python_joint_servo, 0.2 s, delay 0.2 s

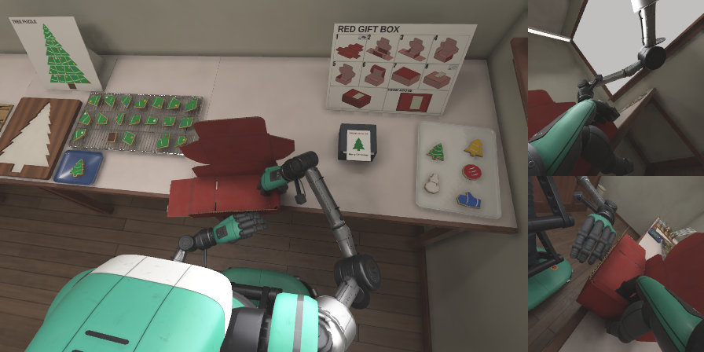R joints 41 29 -34 95 75 -90 -60, 458 -93 826, -1 -2 -100, -15 99 -1, 31, tips 15 25 124, 21 71 125, 4 72 125, -13 69 122, -27 69 109. L joints -20 14 -18 121 89 -45 -86, 321 -44 817, 31 -70 -64, -25 59 -77, 80, tips 15 0 124, 21 -94 125, 4 -94 125, -12 -95 122, -27 -95 107. Torso joints 237. Base. Camera 149 -210 1764, 36 16 -92, 13 -98 -12
right.servo_j([0.708, 0.513, -0.588, 1.660, 1.309, -1.576, -1.049])
right.gripper.move(0.031)
right.move_thumb(0.015, 0.025, 0.124)
right.move_index(0.021, 0.071, 0.125)
right.move_middle(0.004, 0.072, 0.125)
right.move_ring(-0.013, 0.069, 0.122)
right.move_little(-0.027, 0.069, 0.109)
left.servo_j([-0.340, 0.237, -0.308, 2.104, 1.547, -0.779, -1.505])
left.gripper.move(0.080)
left.move_thumb(0.015, 0.000, 0.124)
left.move_index(0.021, -0.094, 0.125)
left.move_middle(0.004, -0.094, 0.125)
left.move_ring(-0.012, -0.095, 0.122)
left.move_little(-0.027, -0.095, 0.107)
torso.move(0.237)
base.move(0.000, 0.000, 0.000)

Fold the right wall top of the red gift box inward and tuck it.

right.servo_j([0.707, 0.518, -0.585, 1.655, 1.311, -1.577, -1.055])
right.gripper.move(0.007)
right.move_thumb(0.021, 0.067, 0.105)
right.move_index(0.020, 0.049, 0.118)
right.move_middle(0.005, 0.060, 0.121)
right.move_ring(-0.012, 0.062, 0.120)
left.servo_j([-0.341, 0.237, -0.308, 2.104, 1.548, -0.778, -1.504])
left.move_thumb(0.015, 0.000, 0.125)
left.move_middle(0.004, -0.095, 0.125)
left.move_little(-0.029, -0.097, 0.106)
